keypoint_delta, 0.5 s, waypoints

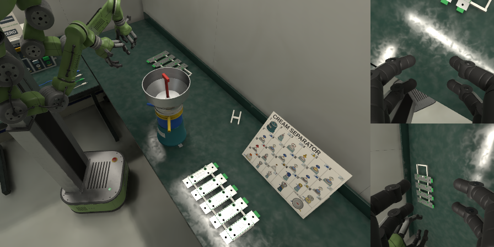R -333 701 1023, 50 77 41, -60 64 -48, 56, tips 19 -36 146, 18 36 147, -18 36 147, -18 -35 147. L -356 788 1284, 9 98 19, 90 0 -43, 44, tips 19 30 147, 18 -30 146, -18 -30 146, -18 30 147. Base. Camera 1919, -2 77 64, 100 2 0

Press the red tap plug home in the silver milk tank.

done
